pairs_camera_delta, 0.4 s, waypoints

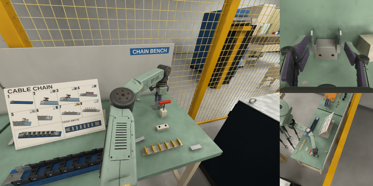R 146 71 761, 0 85 52, 17 52 -84, 70. Base. Head -20 31. Camera 501, 0 -85 -52

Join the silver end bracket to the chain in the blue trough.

position x=+0 y=+11 z=+7 grip=-25
